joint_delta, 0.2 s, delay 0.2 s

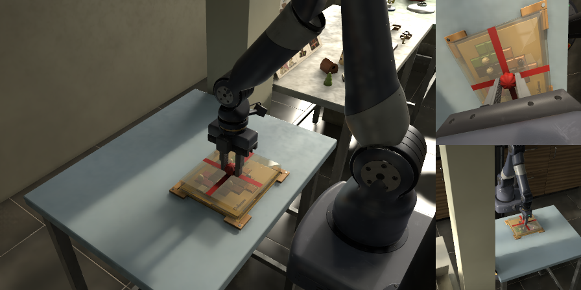R joints -3 28 114 0 38 -87, 389 20 50, 0 0 -100, -100 1 0, 31. Torso joints 517. Base. Camera 2 622 660, 46 -65 -60, -81 -58 0

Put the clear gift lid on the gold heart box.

R499501500499499501551 B500500500
